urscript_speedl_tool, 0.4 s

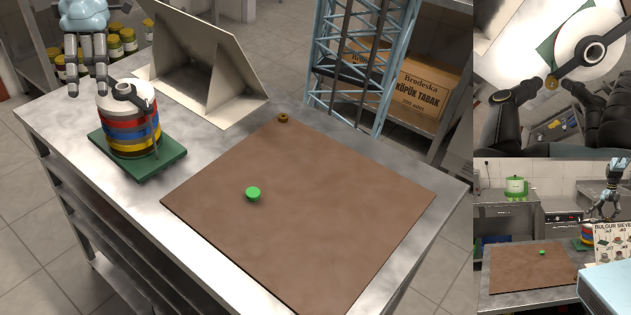R -324 512 848, 1 100 0, 5 0 -100, 35, tips 0 -30 176, 30 122 159, 0 28 178, -30 125 157. Base. Camera 718, 0 69 72, 100 1 0

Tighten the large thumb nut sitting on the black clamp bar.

speedl(in_tool([0.000, 0.000, 0.000, 0.00, 0.00, 0.00]), a=5)
rq_move(214)
set_thumb([0.000, 0.015, 0.000])
set_index([0.000, -0.004, 0.002])
set_middle([0.000, -0.014, 0.000])
set_ring([0.000, 0.000, 0.000])
set_base([0.000, 0.000, 0.000])
